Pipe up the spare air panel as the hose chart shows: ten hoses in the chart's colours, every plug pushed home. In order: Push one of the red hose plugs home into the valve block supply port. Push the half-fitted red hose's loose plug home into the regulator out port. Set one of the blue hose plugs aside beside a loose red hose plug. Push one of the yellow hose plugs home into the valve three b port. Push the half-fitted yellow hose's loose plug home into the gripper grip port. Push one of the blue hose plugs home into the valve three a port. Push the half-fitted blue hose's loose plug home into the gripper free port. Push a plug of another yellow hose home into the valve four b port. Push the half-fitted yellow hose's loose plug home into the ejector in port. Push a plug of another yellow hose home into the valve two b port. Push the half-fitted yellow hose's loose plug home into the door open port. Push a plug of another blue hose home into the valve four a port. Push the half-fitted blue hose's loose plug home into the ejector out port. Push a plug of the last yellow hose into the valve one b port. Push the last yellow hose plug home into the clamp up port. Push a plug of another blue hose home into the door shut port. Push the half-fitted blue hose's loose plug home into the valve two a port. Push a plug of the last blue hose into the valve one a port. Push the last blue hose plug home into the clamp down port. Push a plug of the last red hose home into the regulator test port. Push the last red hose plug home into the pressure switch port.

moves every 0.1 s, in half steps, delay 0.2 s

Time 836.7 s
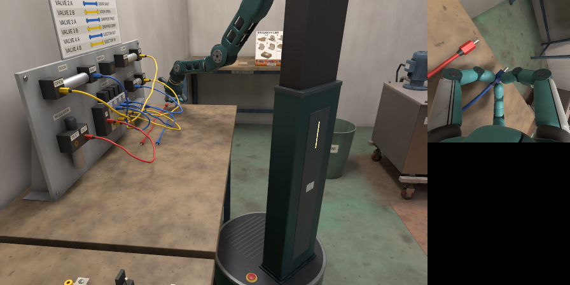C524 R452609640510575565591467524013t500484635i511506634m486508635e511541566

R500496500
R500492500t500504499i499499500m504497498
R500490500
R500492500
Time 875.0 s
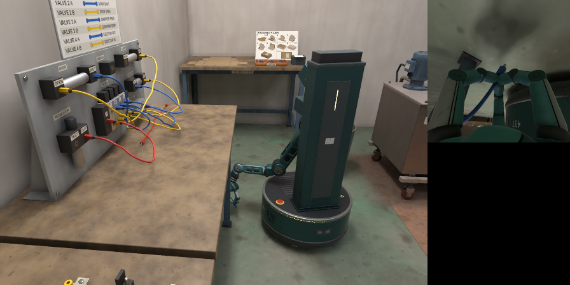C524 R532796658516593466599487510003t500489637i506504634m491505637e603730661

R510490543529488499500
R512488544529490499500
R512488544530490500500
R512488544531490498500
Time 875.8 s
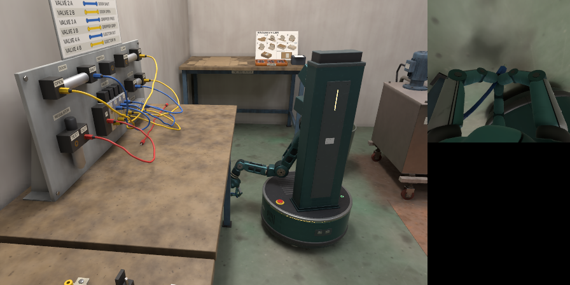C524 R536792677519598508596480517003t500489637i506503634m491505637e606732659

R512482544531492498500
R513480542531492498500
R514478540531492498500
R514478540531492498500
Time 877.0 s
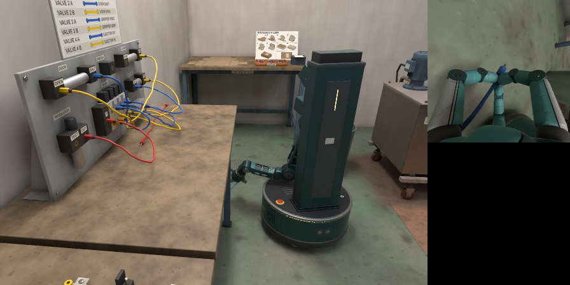C524 R544776705514567573591463516003t500489637i506504634m491505637e617735654

R504482512517494496500
R503486508512496496500
R502490505509496499500
R501496503504498500500
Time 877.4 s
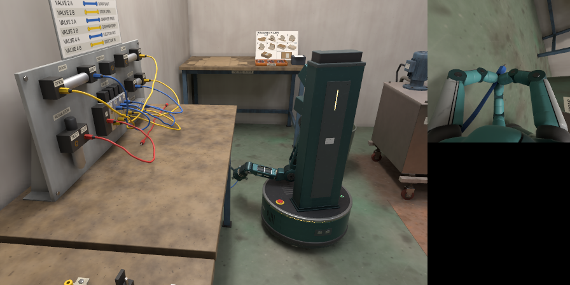C524 R546770710511554584590458515003t500489637i506504634m491505637e620736653

hold
R500500500
hold
hold
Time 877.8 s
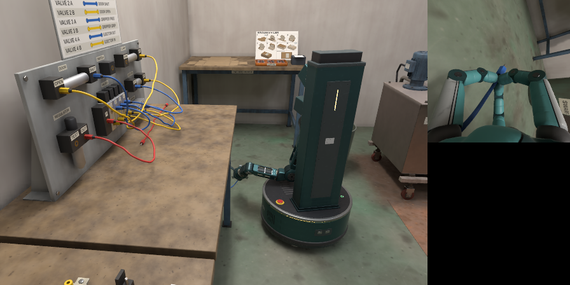C524 R546769710510550586589457514003t500489637i506504634m491505637e621736653

hold
R500496500
R500490500e500490500
R500484500e500482500
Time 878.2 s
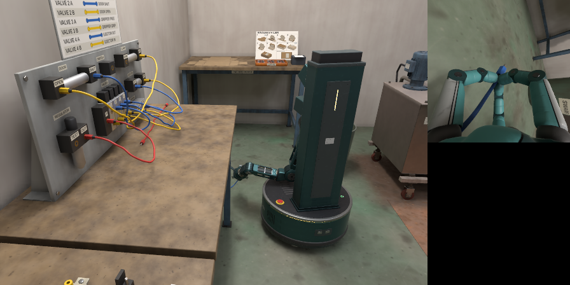C524 R546769710510550586589457514003t500489637i506504634m491505637e621736653

R500478500e500476500
R500472500e500472500
R500466500e500464500
R500460500e500460500
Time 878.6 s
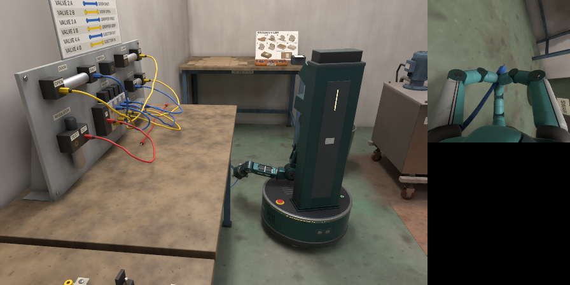C524 R546765710510550586589457514003t500489637i506504634m491505637e621733653

R500454500e500458500
R500450500e500458500
R500450500e500458500
R500456500e500458500
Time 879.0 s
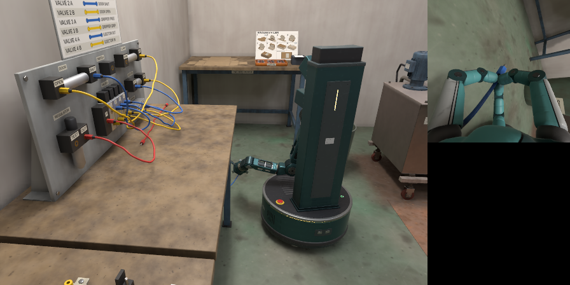C524 R546756710510550586589457514003t500489637i506504634m491505637e621725653

R500458500e500458500
R500460500e500458500
R500458500e500458500
R501458503e500458500
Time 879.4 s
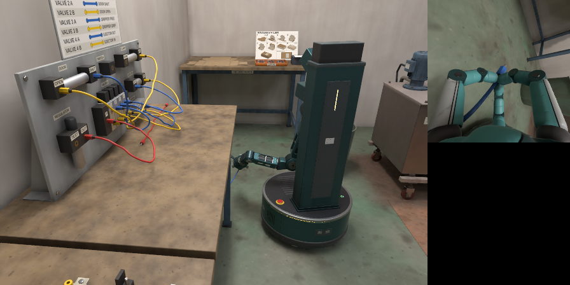C524 R546746710510550586589457514003t500489637i506504634m491505637e621715653

R501458503e500458500
R500456500e500458500
R500458500e500458500
R500458500e500458500
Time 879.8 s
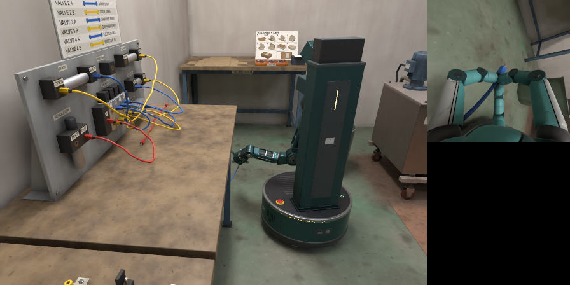C524 R546737711510550586589457514003t500489637i506503634m491505637e621706653

R500460500e500458500
R500460500e500458500
R500458500e500458500
R500458500e500458500
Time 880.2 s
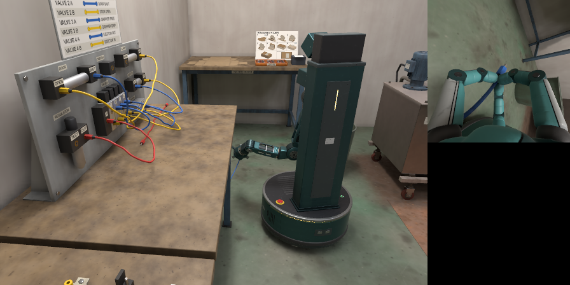C524 R546728710510550586589457514003t500489637i506503634m491505637e621697653

R500456500e500458500
R500458500e500458500
R500460500e500458500
R500458500e500458500
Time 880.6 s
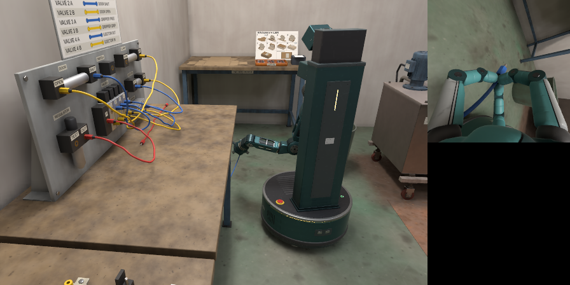C524 R546718710510550586589457514003t500489637i506503634m491505637e621688653

R500458500e500458500
R500456500e500458500
R500458500e500458500
R500458500e500458500
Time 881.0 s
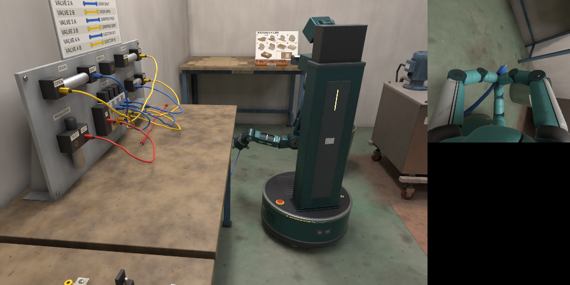C524 R546709710510550586589457514003t500489637i506503634m491505637e621678653

R500460500e500458500
R500458500e500458500
R500458500e500458500
R500458500e500458500
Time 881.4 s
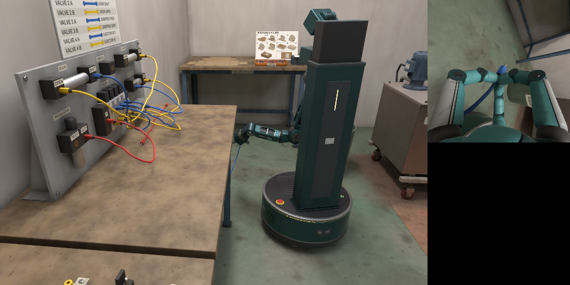C524 R546700710510550586589457514003t500489637i506503634m491505637e621669653

R500456500e500458500
R500458500e500458500
R500460500e500460500
R502460501e500460500
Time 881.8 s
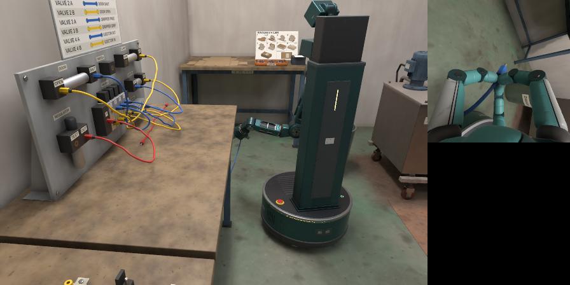C524 R546691710510550586589457514003t500488637i506503634m491505637e621660653

R502458501e500460500
R500458500e500460500
R500462500e500460500
R500462500e500460500
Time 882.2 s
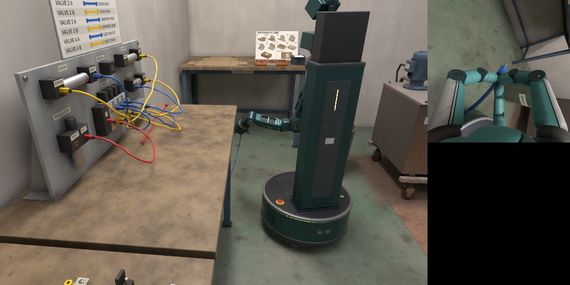C524 R546682710510550586589457514003t500489637i506503634m491505637e621651653

R500462500e500460500
R500466500e500460500
R500474500e500464500
R500482500e500474500
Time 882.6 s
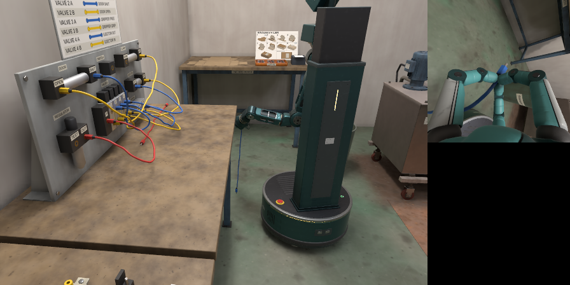C524 R546673710510550586589457514003t500488637i506503634m491505637e621642653

R500488500e500486500
hold
hold
hold
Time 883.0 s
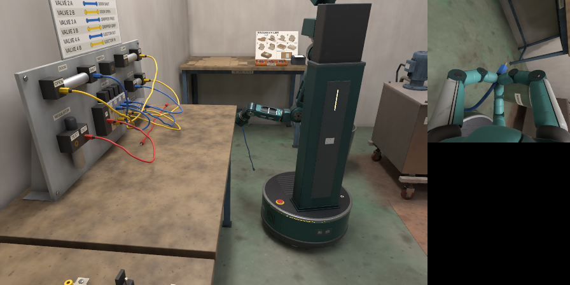C524 R546669711510550586589457514003t500488637i506503634m491505637e621636653

hold
hold
hold
R500498500
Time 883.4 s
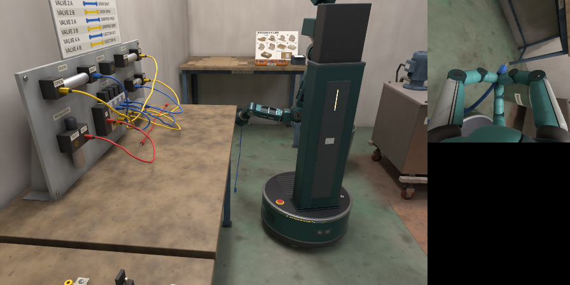C524 R546669710510550586589457514003t500488637i506503634m491505637e621636653

hold
hold
hold
hold
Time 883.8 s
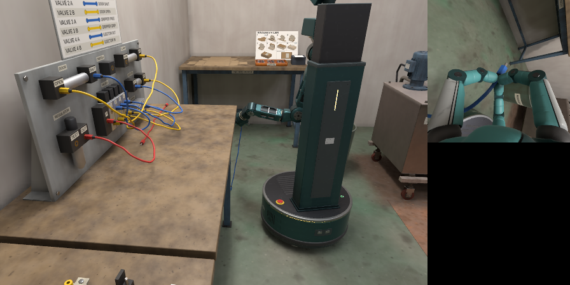C524 R546669710510550586589457514003t500488637i506503634m491505637e621636653

hold
hold
hold
hold
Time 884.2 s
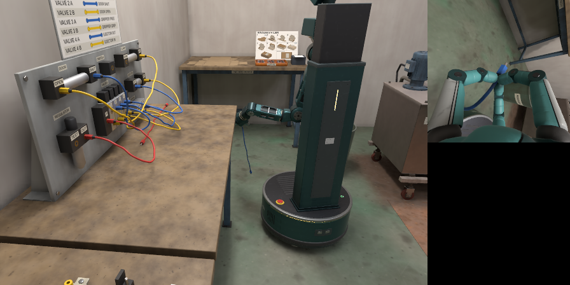C524 R546669711510550586589457514003t500488637i506503634m491505637e621636653

R501496498
R501490498e500490500
R500484500e500482500
R500478500e500476500
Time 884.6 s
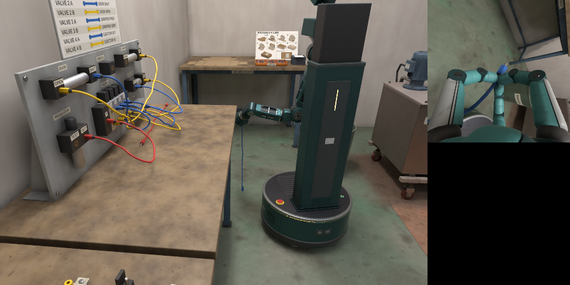C524 R546669710510550586589457514003t500488637i506503634m491505637e621636653

R500472500e500472500
R500464500e500464500
R500460500e500460500
R500454500e500458500
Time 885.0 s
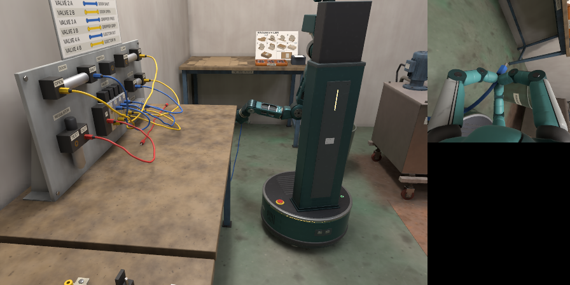C524 R546664710510550586589457514003t500488637i506503634m491505637e621632653

R500448500e500458500
R500448500e500458500
R500456500e500458500
R500458500e500458500
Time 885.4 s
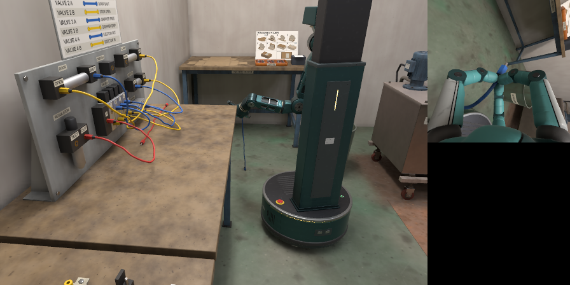C524 R546654710510550586589457514003t500488637i506503634m491505637e621623653

R500458500e500458500
R500458500e500458500
R500460500e500458500
R500458500e500458500
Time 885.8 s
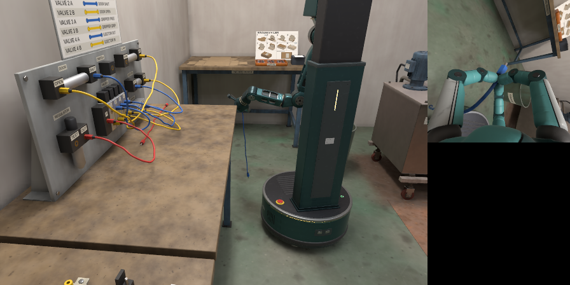C524 R546644710510550586589457514003t500488637i506503634m491505637e621613653

R500458500e500458500
R500458500e500458500
R502460501e500458500
R502458501e500458500
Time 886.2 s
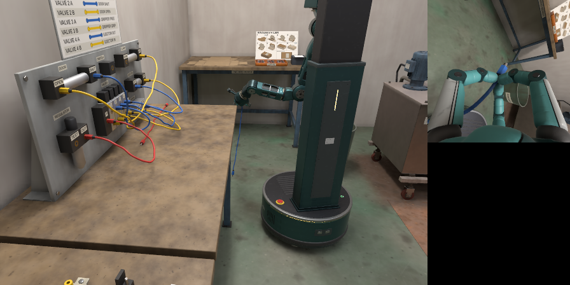C524 R546635710510550586589457514003t500488637i506503634m491505637e621604653

R500458500e500458500
R500456500e500458500
R500458500e500458500
R500460500e500458500
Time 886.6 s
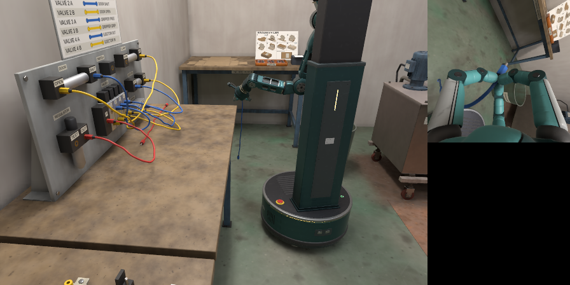C524 R546626710510550586589457514003t500488637i506503634m491505637e621595653

R500458500e500458500
R500456500e500458500
R500456500e500458500
R500458500e500458500
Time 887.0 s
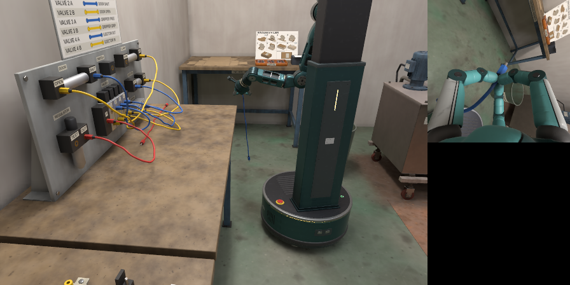C524 R546616710510550586589457514003t500488637i506503634m491505637e621586653

R500460500e500458500
R500458500e500458500
R500456500e500458500
R500460500e500458500
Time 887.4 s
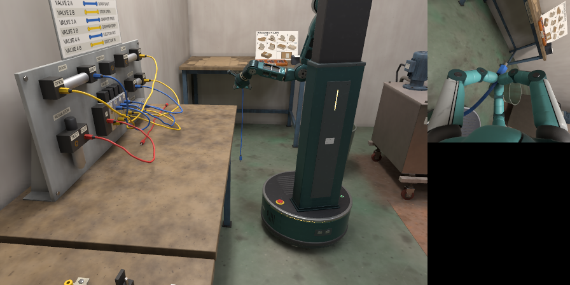C524 R546607710510550586589457514003t500488637i506503634m491505637e621576653

R500460500e500458500
R500458500e500458500
R500456500e500458500
R500456500e500458500
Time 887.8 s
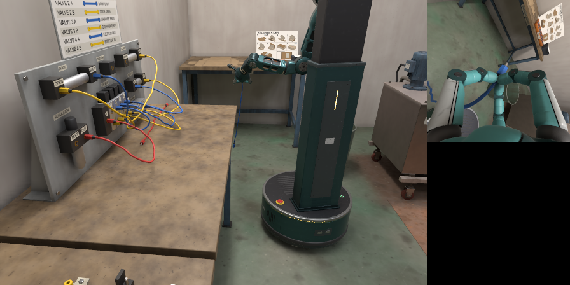C524 R546598710510550586589457514003t500488637i506503634m491505637e621567653

R500458500e500458500
R500458500e500458500
R500460500e500458500
R500456500e500458500
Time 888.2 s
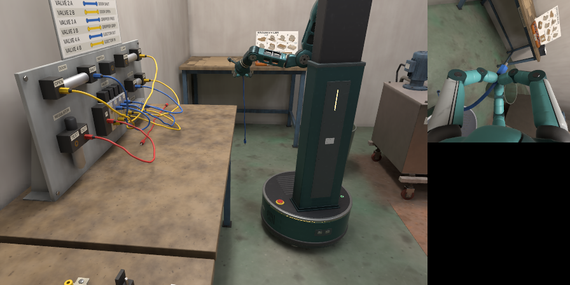C524 R546589710510550586589457514003t500488637i506503634m491505637e621558653

R500458500e500458500
R500460500e500458500
R500462500e500458500
R500466500e502458501
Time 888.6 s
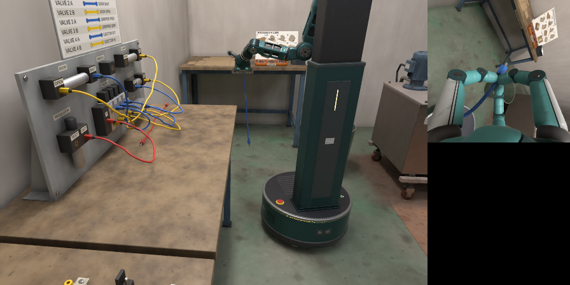C524 R546579710510550586589457514003t500488637i506503634m491505637e621549653

R500472500e502464501
R502478501e502474501
R503486499e502486501
R500492500e500494500
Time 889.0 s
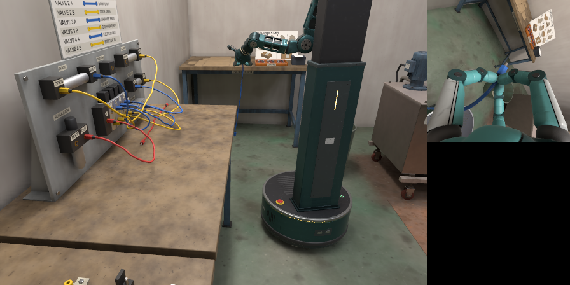C524 R546572710510550586589457514003t500488637i506503634m491505637e621540653

R500496500
R500498500
hold
hold
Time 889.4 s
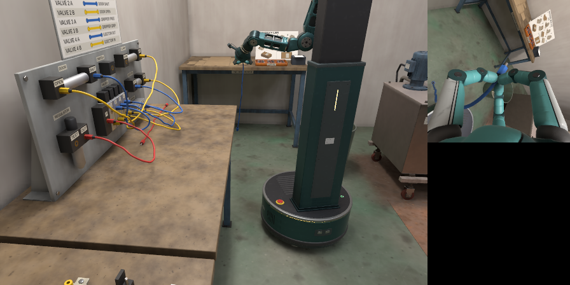C524 R546570710510550586589457514003t500488637i506503634m491505637e621538653

hold
R501492507500502500500
R503486519
R508476534497506501500
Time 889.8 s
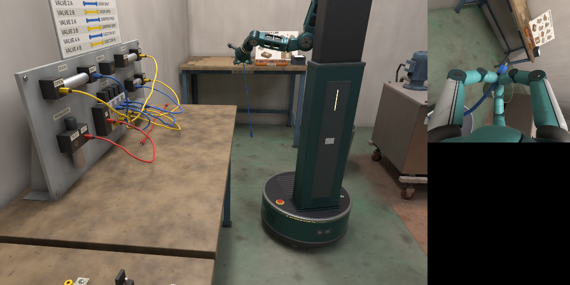C524 R546570710510550586589457514003t500488637i506503634m491505637e621538653

R511468546497510501500
R518460562497510501500
R526452574496512500500
R532446578496512500500
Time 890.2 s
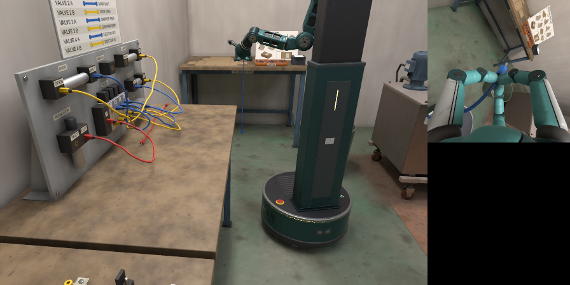C524 R547566717514551585590457511003t500488637i506503634m491505637e619537655

R536444580497512501500
R543444579499510502500
R546442577501508503500
R550442573501508503500
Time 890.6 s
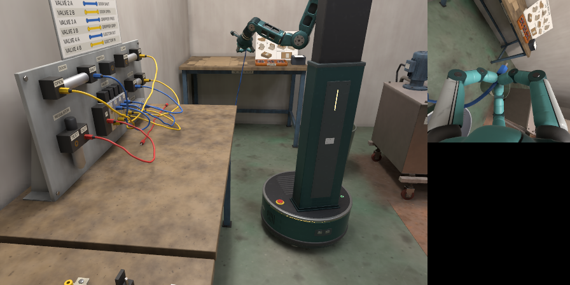C524 R554555734521554582591458504003t500488637i506503634m491505637e615536661

R553442570501506503500
R557442567502506501500
R560440564504506502500
R562440560504504502500
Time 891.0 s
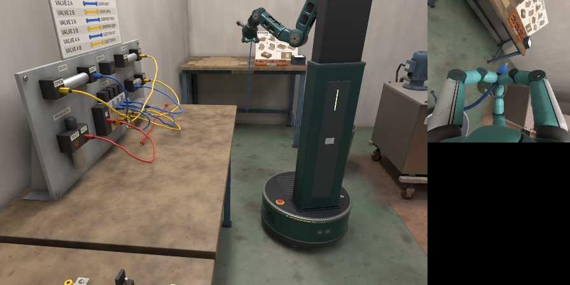C524 R565542750524554581592460499003t500488637i506503634m491505637e614534668

R565440557506502500500
R567440552507502499500
R569440548507502499500
R572440545509502499500
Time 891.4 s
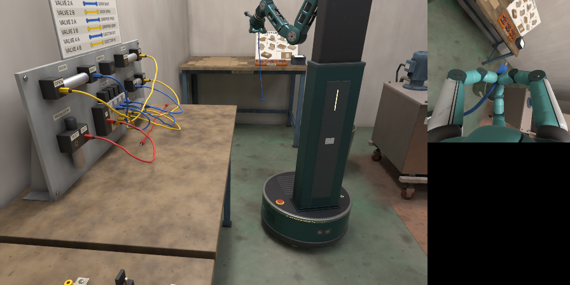C524 R578529764526552582592461496003t500488637i506503634m491505637e615532676

R574438540510502498500
R577438534510500496500
R578438530510500496500
R578438526513500495500
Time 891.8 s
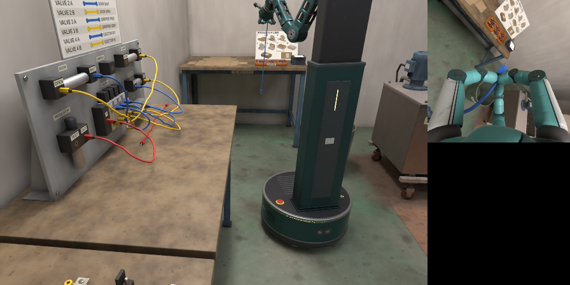C524 R594516774527546585592461492003t500488637i506503634m491505637e618530684

R578438521514500493500
R574442515512500492500
R565448510510500491500
R556456506509500493500
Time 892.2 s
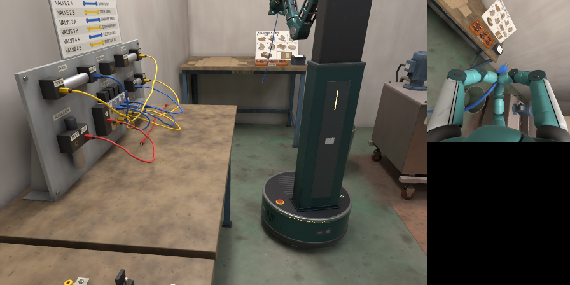C524 R611502780528537589590458489003t500488637i506503634m491505637e623528692

R549460503509500493500
R541468500507500494500
R530476500505502493500
R520484500504502495500
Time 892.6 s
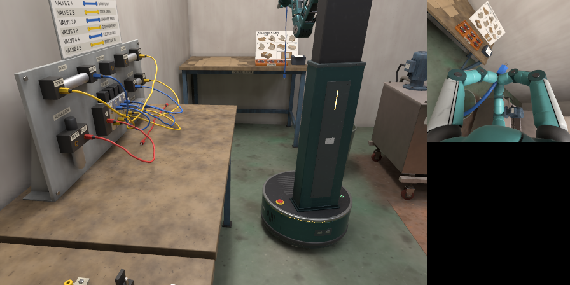C524 R624491782529528591588454486003t500488637i506503634m491505637e629525697

R513490499
R507494499
hold
R500500500500500500500
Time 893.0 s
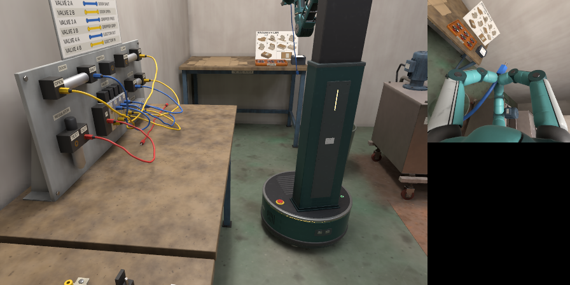C524 R630487782530525592586452484003t500488637i506503634m491505637e631525698

hold
hold
B498500497
B492500490
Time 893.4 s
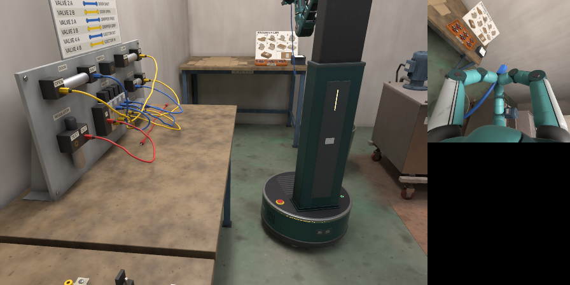C524 R630487782530524592586452484003t500488637i506503634m491505637e631524699

B482500479
B472501468
R505494489 B464501457
B456502449
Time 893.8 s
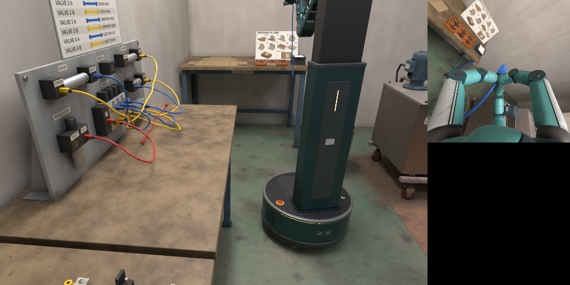C524 R634488780533525591586451482003t500488637i506503634m491505637e633524695

B449503441
B444503435
R499500497 B439504430
R499498497 B435505425
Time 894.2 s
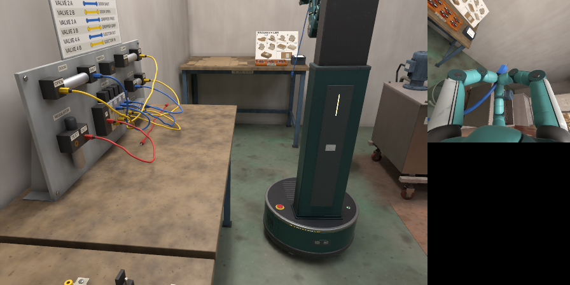C524 R659487759547525585582452469003t500488637i506503634m491505637e644524677

B433505422
B432505423
B432505423
B435505426
